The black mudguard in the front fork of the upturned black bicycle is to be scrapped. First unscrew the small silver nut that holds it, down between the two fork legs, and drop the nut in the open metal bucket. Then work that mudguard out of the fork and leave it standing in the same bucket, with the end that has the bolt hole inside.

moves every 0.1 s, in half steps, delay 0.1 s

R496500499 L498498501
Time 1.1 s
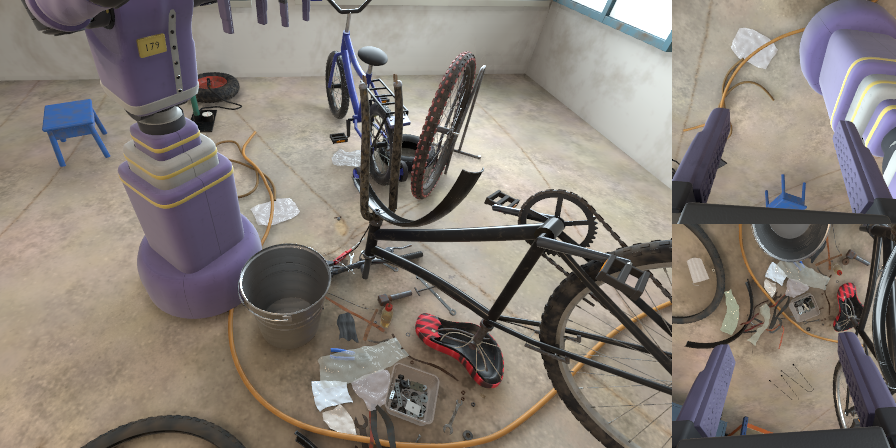C543 R460552430500600500562500579068e415529406 L475572515500600500438500422068e450549558

R496502499 L498502499
R498512501e504514501 L498510499e505510496
R498524501e506526500 L498522499e505524496
R498534499e508538498 L498532499e505534496
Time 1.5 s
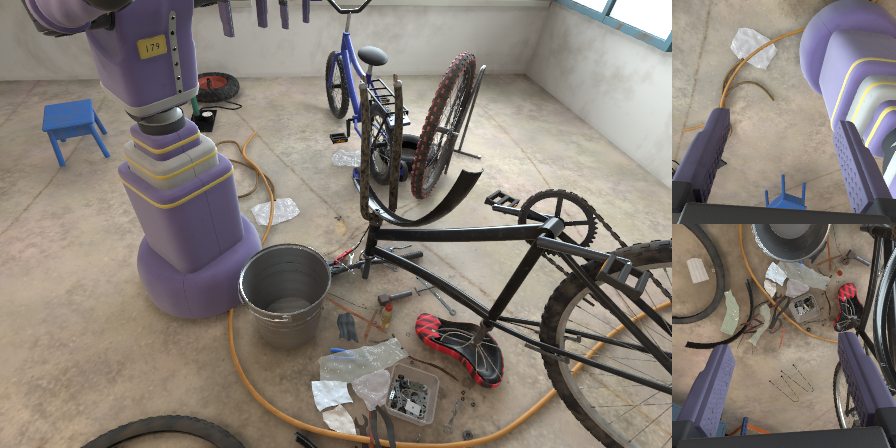C543 R460554430500600500562500579068e415530406 L475574514500600500438500422068e450550558

R498542499e509546495 L498542501e503544495
R496550499e508552492 L498550501e501546498
R496558501e508556490 L496558501e498546499
R498552501e508550492 L496550499e501544498
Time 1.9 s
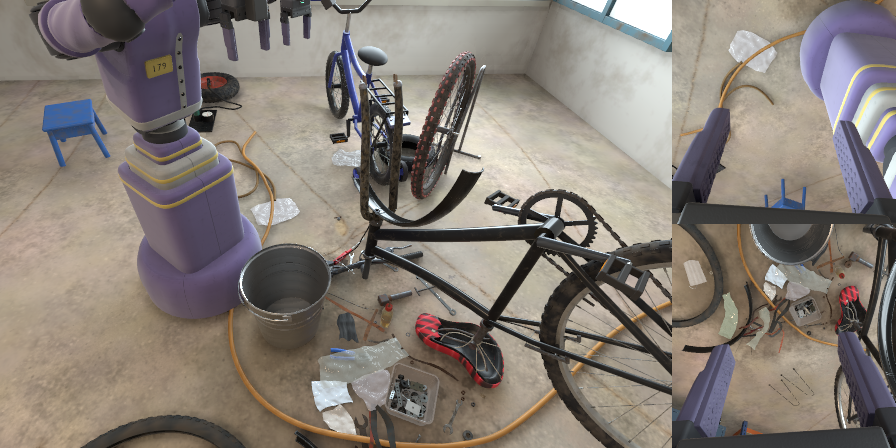C543 R460565430500600500562500579068e417539404 L475584514500600500438500422068e450559558

R498540499502500501500e509542494 L498538499501500502500e505538495
R496530499e507534496 L498530501e505528496
R496528499500500500500e507530496 L496526501e501528496
R496530501e507532496 L496528499e501528496
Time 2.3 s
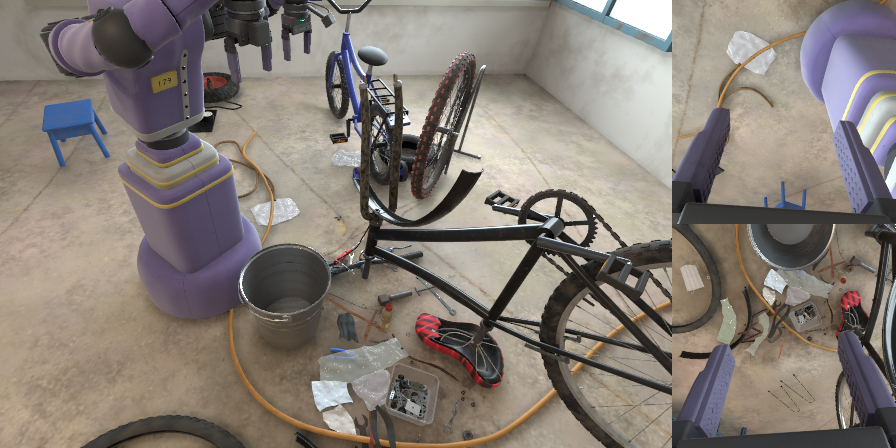C543 R460574430499600501562500579068e418550402 L475594514499600500438500422068e449570558

R496536501e509540495 L498536499e503536497
R498534501e509538495 L498534501e503538495
R498532499e507536496 L498530501e503534495
R496538499e509542494 L498536501e503538495
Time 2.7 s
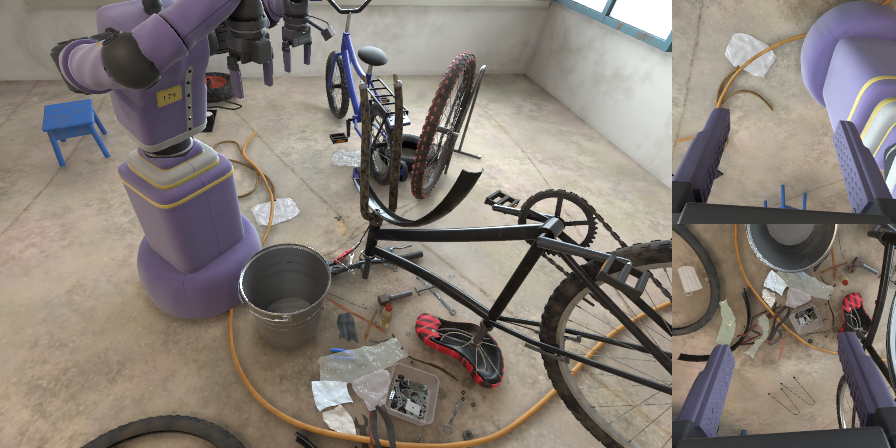C543 R460581430499600500562500579068e419556400 L475600514499600500438500422068e449576558

R496542501e511546493 L498542499e503544495
R496542501e511544493 L498542501e501542496
R496538501e509542494 L496538501e501540496
R496538501e509542494 L496538501e501540496
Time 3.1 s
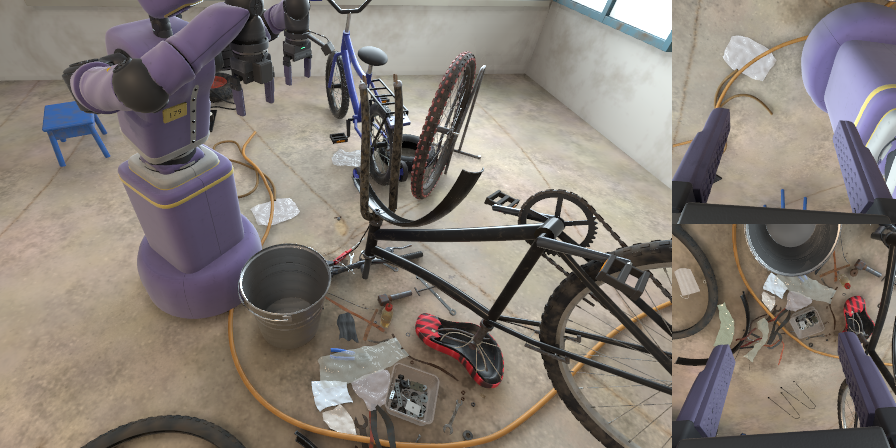C543 R460590430499600500562500579068e420566399 L475610514499600500438500422068e448585557

R496538501e511544495 L498538501499500498500e504542493
R496530501e509540495 L498532501e505540495
R496520501e508528498 L496520501e507532494
R496510501499500498500e506516500 L496510501
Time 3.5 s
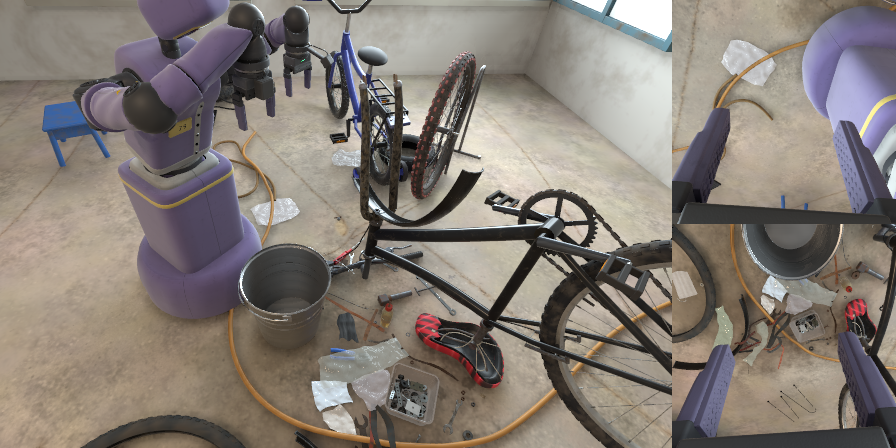C543 R460598430499600500562500579068e422574397 L475617515500600500438500422068e447594557

hold
R496498501
hold
hold
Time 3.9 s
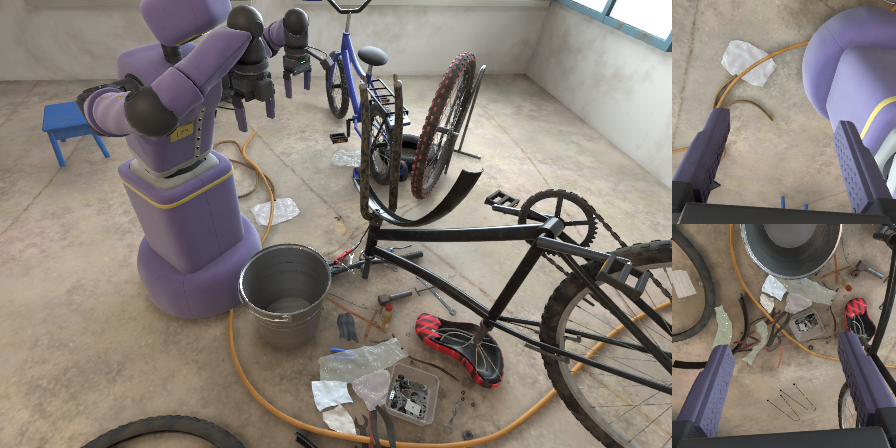C543 R460598430500600500562500579068e422576397 L475618515500600500438500422068e448597556

hold
L501498502499496496500
L510502508496488493500
L521506515492480488500e486518504
L532508525489468482500e480526503
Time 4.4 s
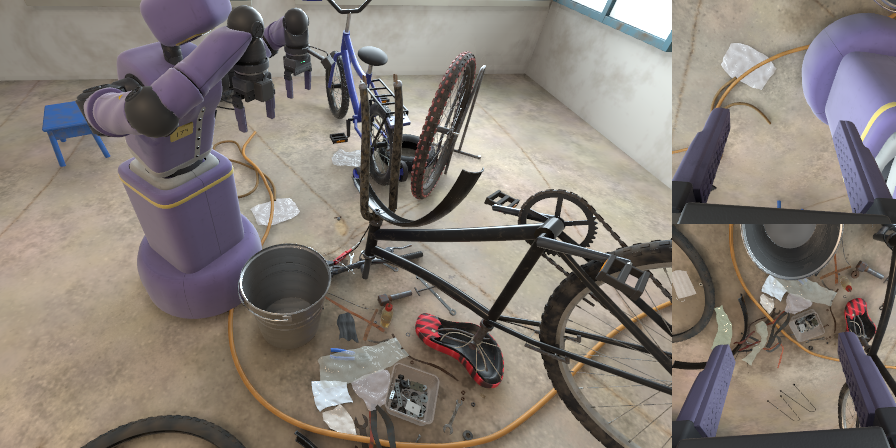C543 R460598430500600500562500579068e422576397 L476619515502600499441500419068e446597557

L541514536485458477500e472534505
L549522549484450473500e466550499
L552534560482442472500e459564495
L550550567481436474500e460580484
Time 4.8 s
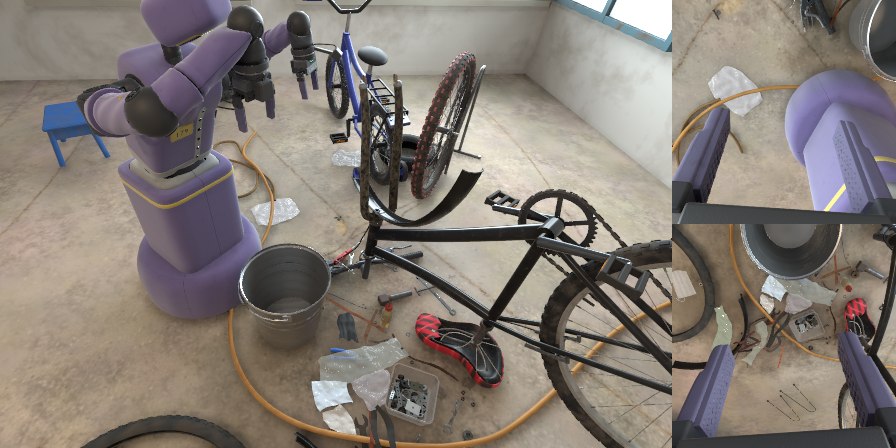C543 R460598430500600500562500579068e422576397 L485622523519598492468498405068e439606557

L544572571479432477500e461590471
L536596563478432481500e465602454
L529620544480436487500e473610433
L525640510482446495500e486610412
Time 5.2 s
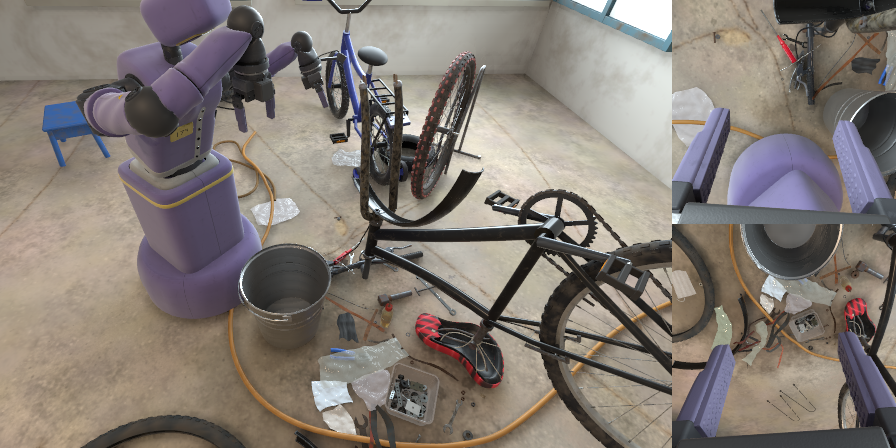C543 R460598430500600500562500579068e422576397 L495638538540591491516484403068e430626551

L525656464484458502500e502604394
L528658412489476507500e517590381
L530638367499498511500e527568379
L528608343508518512500e536546389
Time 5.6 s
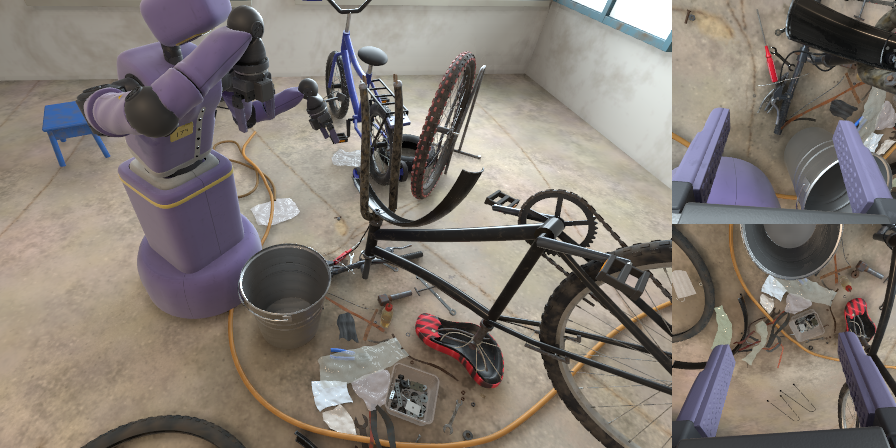C543 R460598430500600500562500579068e422576397 L503676527540591493545474415068e431651523

L526576335515534508500e539528400
L524548336521542501500e537516409
L521522343524546496500e536506418
L518502354524546489500e532500427
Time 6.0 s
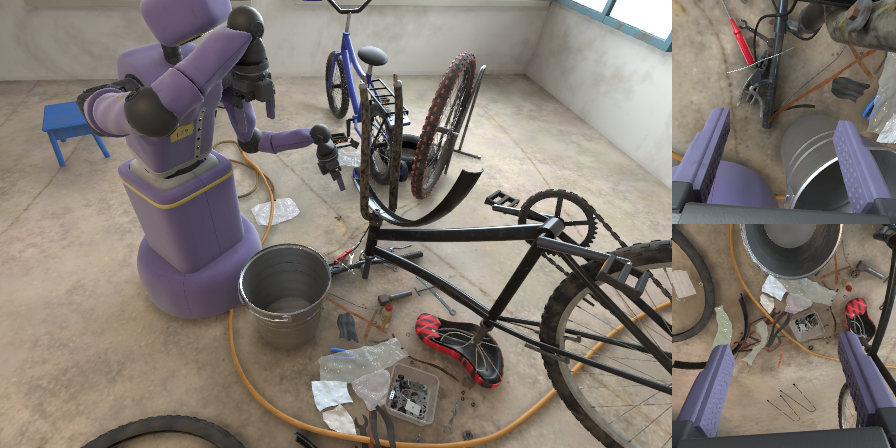C543 R460598430500600500562500579068e422576397 L508691497534594495527485405068e437655507

L516486367523544485500e528496434
L514476384520538482500e524492444
L512470406518532481500e520490453
L507472426514526484500e515490463
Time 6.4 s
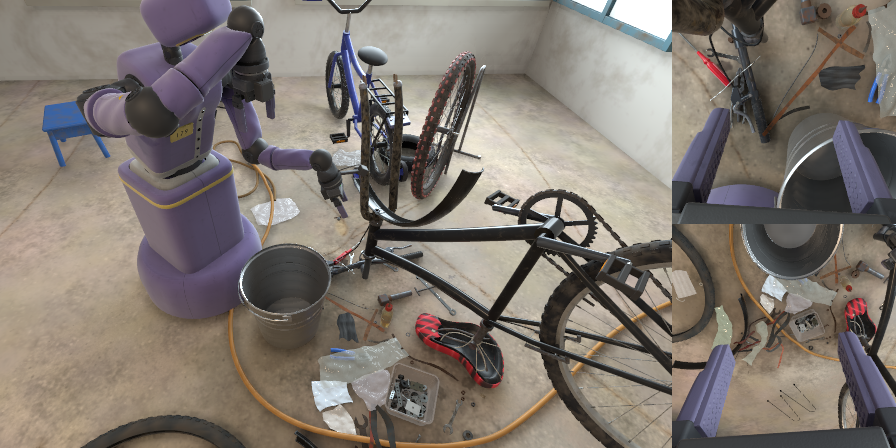C543 R460598430500600500562500579068e422576397 L513689465544590500493504400068e443654491

L504476447509518487500
L502484468504512493500
L501492487
hold
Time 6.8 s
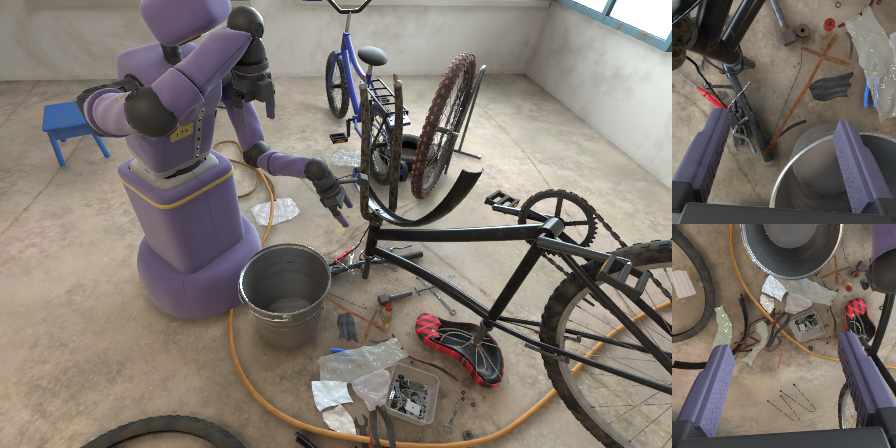C543 R460598430500600500562500579068e422576397 L514685455550586500482511402068e444653487

hold
hold
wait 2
L496496501
hold
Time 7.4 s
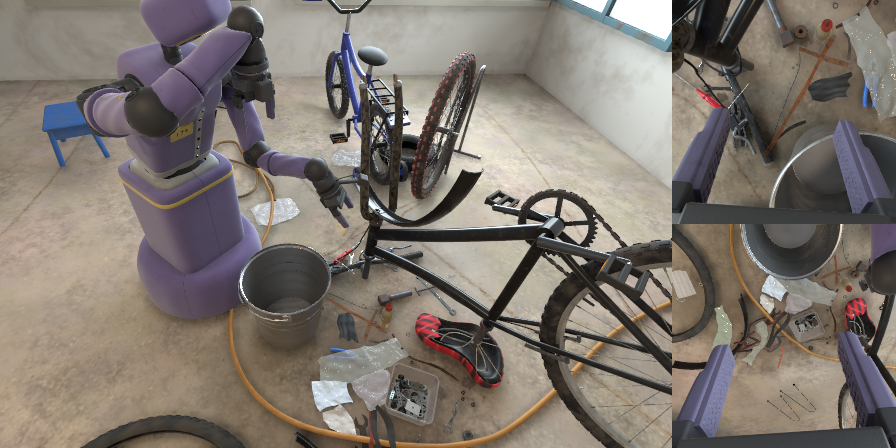C543 R460598430500600500562500579068e422576397 L514685455550586500481511402068e445653487

hold
hold
L527518522
L555536543
R498500501 L565542549
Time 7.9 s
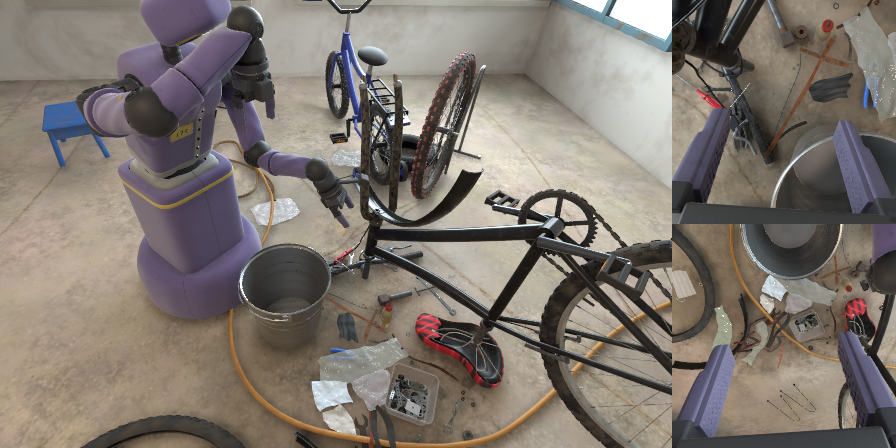C543 R460598430500600500562500579068e422576397 L518688458550586500481511402068e448652489

L563540547
L558538546
L555534543
L549530536
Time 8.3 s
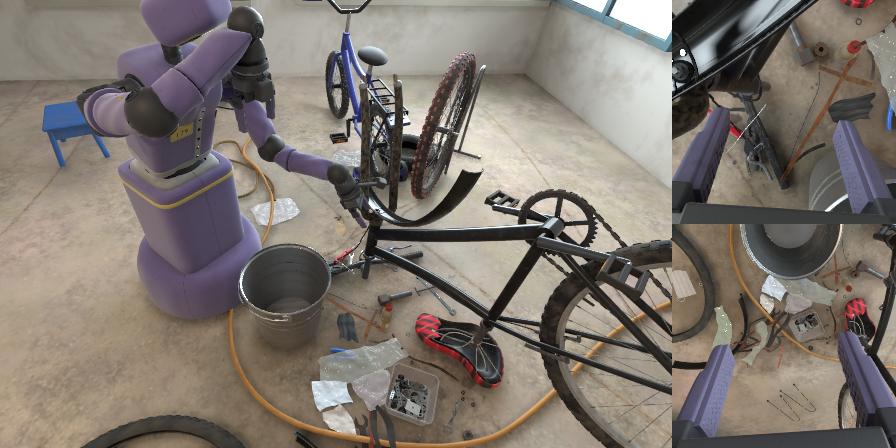C543 R460599430500600500562500579068e422576397 L532697468550586500481511402068e459648492

L540524533
L522510521
L504500507
hold
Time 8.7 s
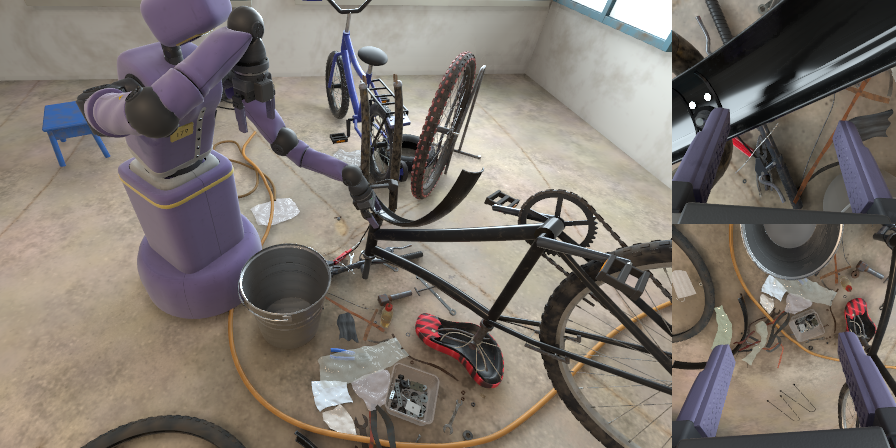C543 R460599430500600500562500579068e422576397 L539702474550586500481511402068e464645492

hold
L503506503
L506516507
L502518508
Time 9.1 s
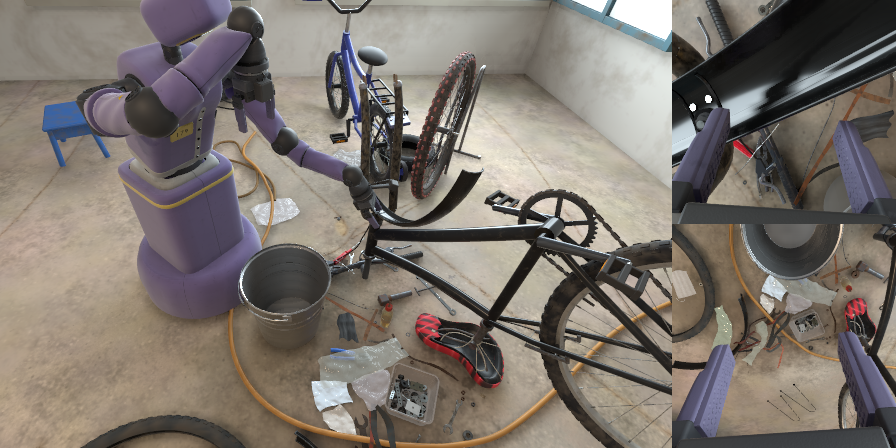C543 R460599430500600500562500579068e422576397 L540703474551586500481511402068e465644492

L498512509
L498504509
L498498509
L498496509
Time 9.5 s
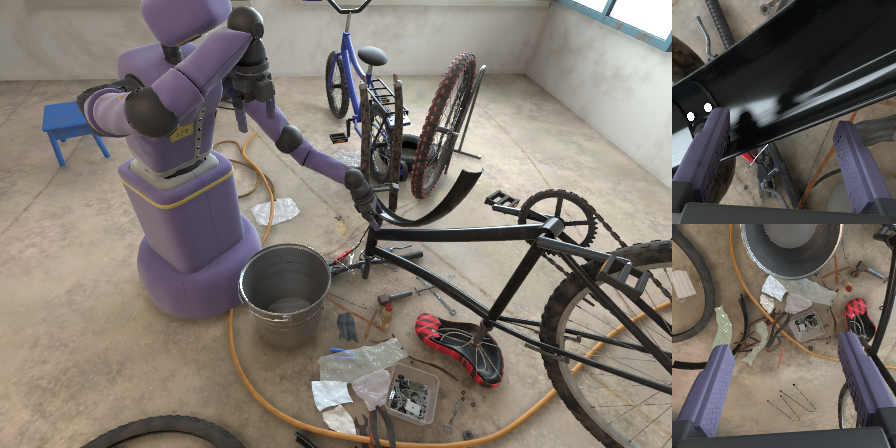C543 R460599430500600500562500579068e422576397 L541707475550586500481511402068e468642491

L498496509
L496494509
L496494509
L496494509
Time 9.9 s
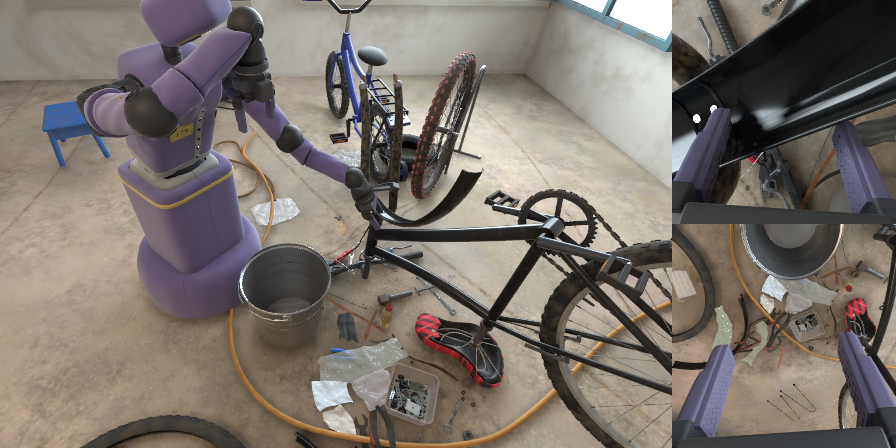C543 R460599430500600500562500579068e422576397 L541707477550586499481511402066e468642492

R496498501 L494496510
L494496508
L494498508
L494498508502498499500
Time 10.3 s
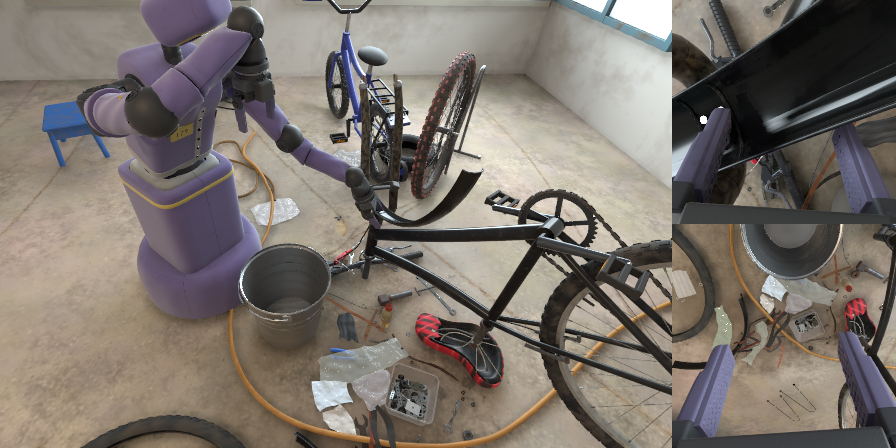C543 R460599430500600500562500579068e422576397 L541706478551586499481511402067e468642493

hold
hold
L496496501
L499494498
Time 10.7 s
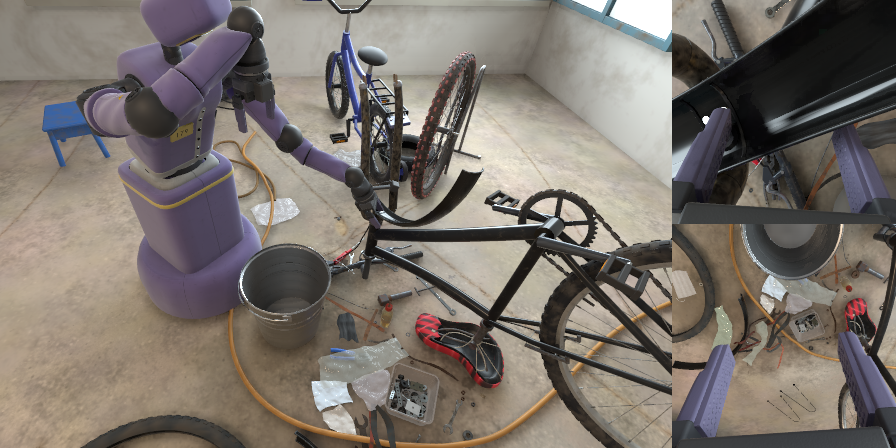C543 R460599430500600500562500579068e422576397 L542706478551586500481511402067e468642493

L498484494
L493476489
L485476483
L482480478
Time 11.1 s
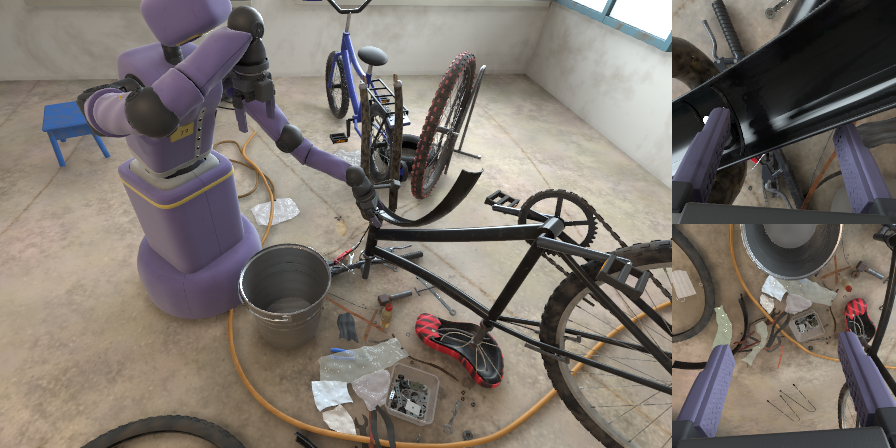C543 R460599430500600500562500579068e422576397 L542704477551586500481511402068e467643493

L488488487
hold
L496496499
hold
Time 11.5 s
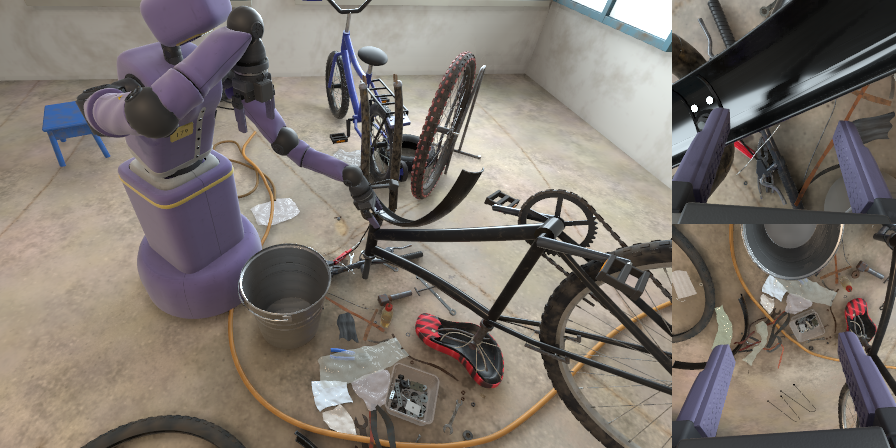C543 R460599430500600500562500579068e422576397 L540702474551586500481511402068e464644492

hold
hold
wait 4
L498504507499502511500
L499514511497502519500
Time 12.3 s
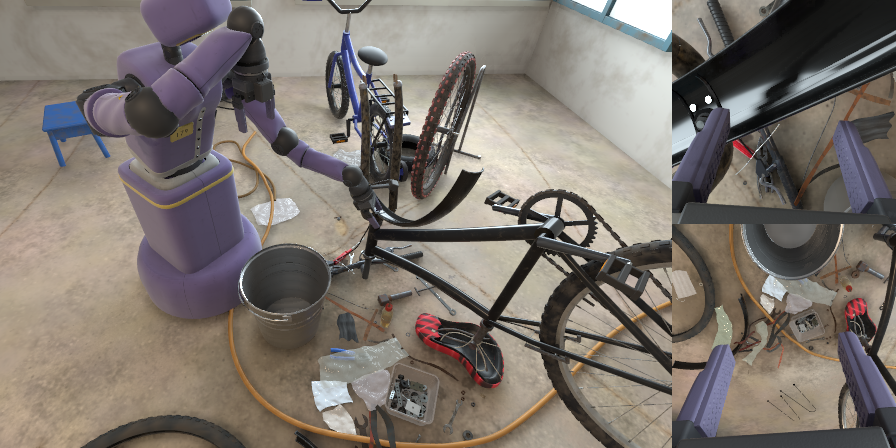C543 R460599430500600500562500579068e422576397 L539702474550587500481511402068e464644492

L498514509498502515500
L498512509
L496506509
L496498507
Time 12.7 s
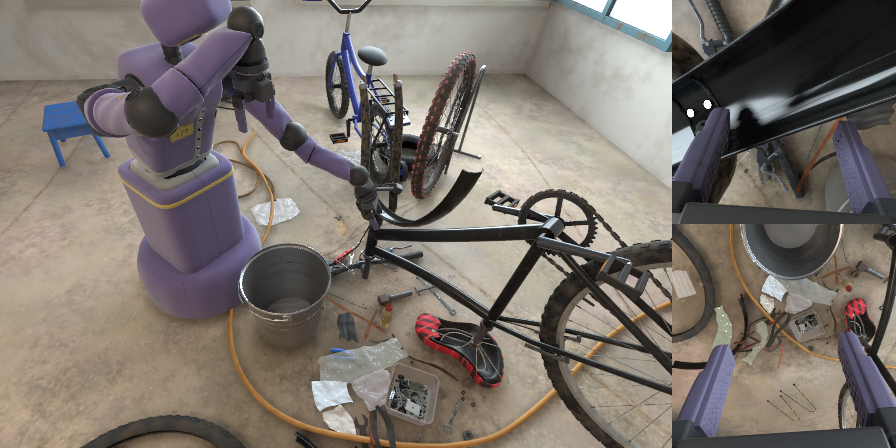C543 R460599430500600500562500579068e422576397 L540706476542591498479508403068e471639491

L496494507
L498494507
L498494509
L496494509
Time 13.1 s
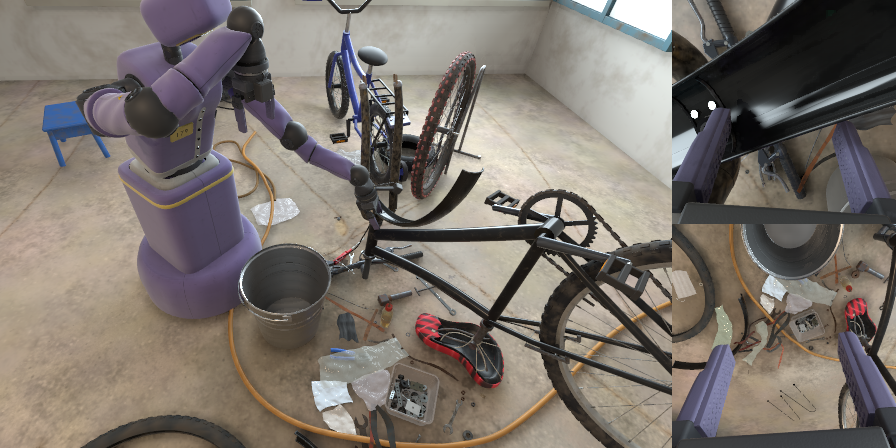C543 R460599430500600500562500579068e422576397 L540706476542591498479508403067e471639491

L496494509
hold
hold
hold
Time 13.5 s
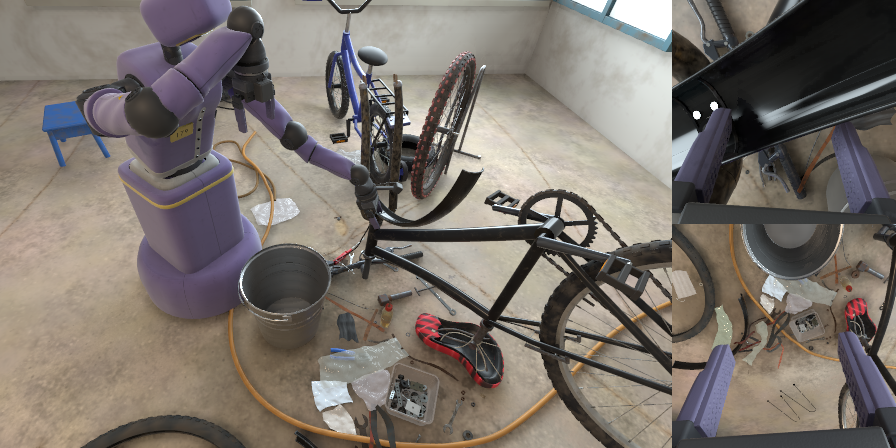C543 R460599430500600500562500579068e422576397 L541706477542591498479507403066e471639491

hold
hold
hold
hold
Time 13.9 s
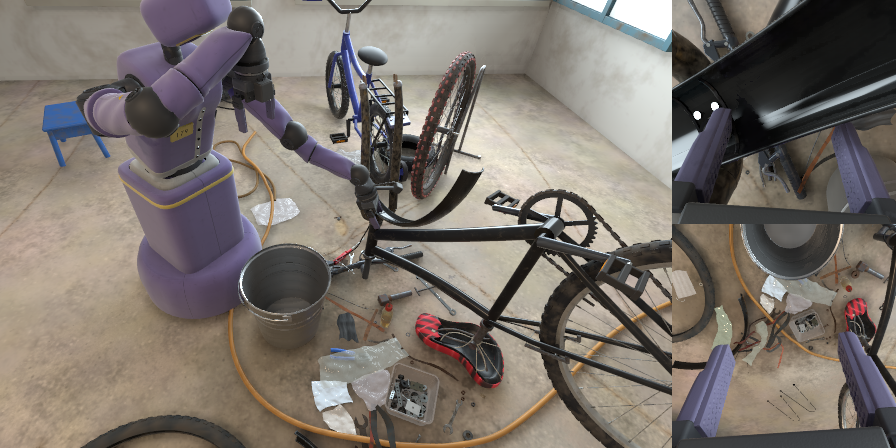C543 R460599430500600500562500579068e422576397 L541706477542591498479507403066e471639491

L496494507
L496494509
L497494511
L495494512
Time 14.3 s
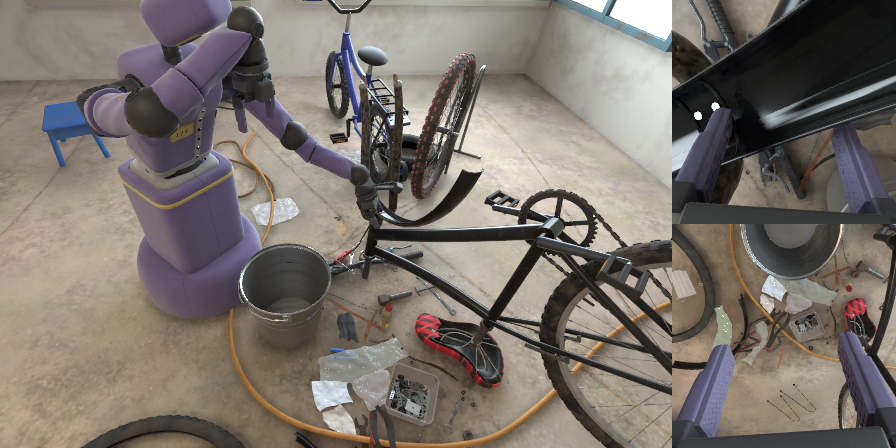C543 R460599430500600500562500579068e422576397 L541706477542591497479507403065e471639491

L495494514
hold
L495496514
L495494514
